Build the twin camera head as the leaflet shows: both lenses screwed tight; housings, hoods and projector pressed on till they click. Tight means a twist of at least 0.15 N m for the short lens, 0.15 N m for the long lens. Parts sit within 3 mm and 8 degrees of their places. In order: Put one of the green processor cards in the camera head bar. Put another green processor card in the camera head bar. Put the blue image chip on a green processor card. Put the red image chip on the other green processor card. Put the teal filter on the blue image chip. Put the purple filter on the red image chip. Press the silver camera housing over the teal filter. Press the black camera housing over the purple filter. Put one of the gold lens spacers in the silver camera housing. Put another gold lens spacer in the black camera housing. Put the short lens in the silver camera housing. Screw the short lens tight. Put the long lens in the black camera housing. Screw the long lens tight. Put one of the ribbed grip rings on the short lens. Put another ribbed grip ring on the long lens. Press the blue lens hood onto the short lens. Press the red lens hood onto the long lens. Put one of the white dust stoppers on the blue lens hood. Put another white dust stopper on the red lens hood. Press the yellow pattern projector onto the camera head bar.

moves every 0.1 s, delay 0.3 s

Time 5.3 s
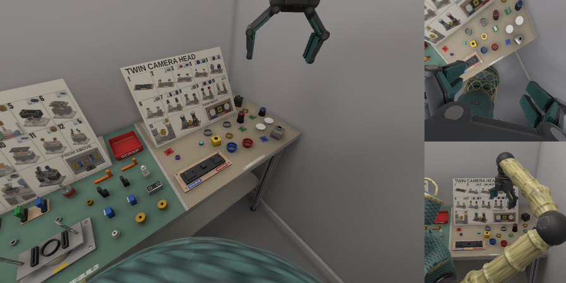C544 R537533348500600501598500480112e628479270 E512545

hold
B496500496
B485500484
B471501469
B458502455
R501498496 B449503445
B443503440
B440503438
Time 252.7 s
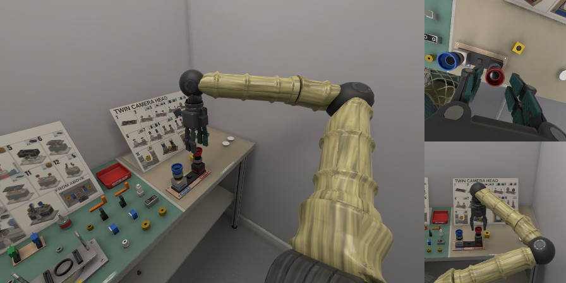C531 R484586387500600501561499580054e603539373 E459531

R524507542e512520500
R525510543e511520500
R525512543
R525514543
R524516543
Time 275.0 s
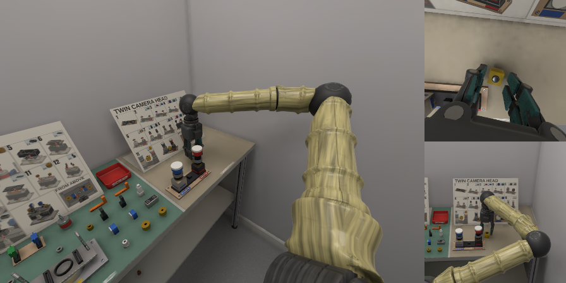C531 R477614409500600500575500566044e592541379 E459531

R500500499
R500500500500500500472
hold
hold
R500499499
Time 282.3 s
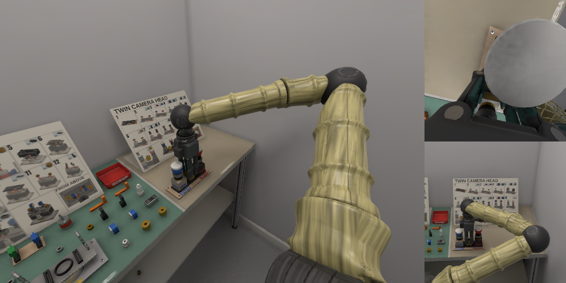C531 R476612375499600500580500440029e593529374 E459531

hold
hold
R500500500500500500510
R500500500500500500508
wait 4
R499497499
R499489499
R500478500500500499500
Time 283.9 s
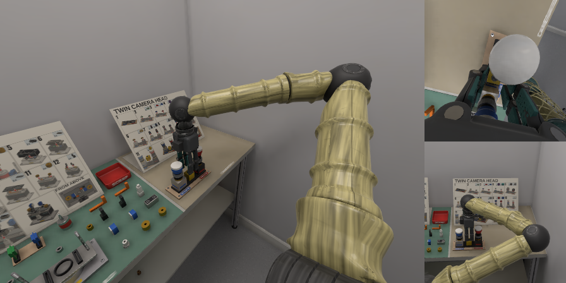C531 R476603375500600500580500440037e594526371 E459531

R499455499e499498500
R500467500e498500501
R500481500e498497499
R499492499e498497499
R499498499
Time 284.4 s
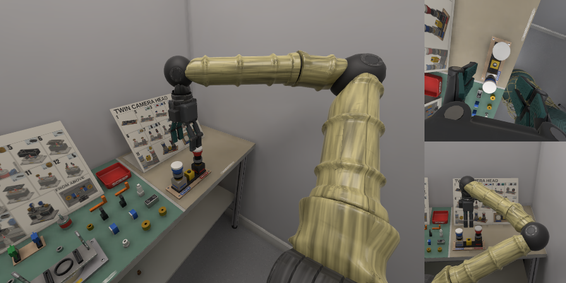C531 R476575375499600500580501440079e596521368 E459531

hold
hold
hold
hold
hold
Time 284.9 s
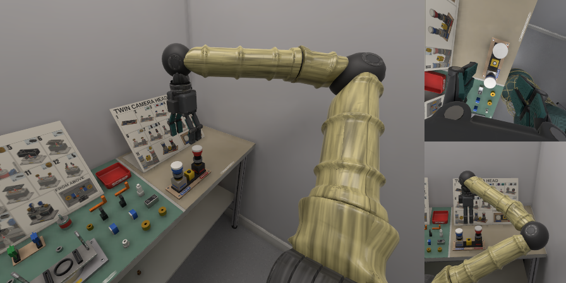C531 R476570375500600500580500440079e595520367 E459531

hold
hold
hold
hold
hold
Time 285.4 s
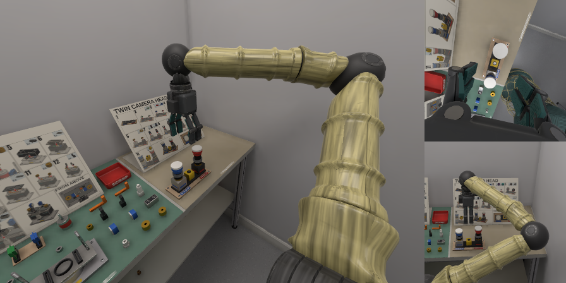C531 R476570375500600500580500440079e595520367 E459531

hold
hold
hold
hold
hold
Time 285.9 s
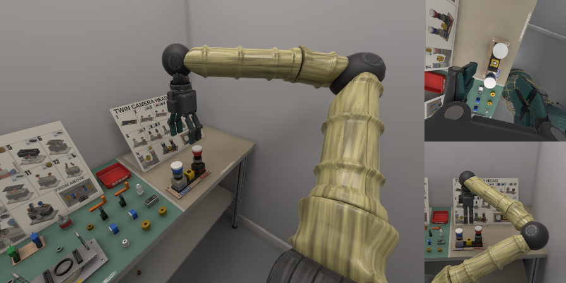C531 R476570375500600500580500440079e595520367 E459531

done
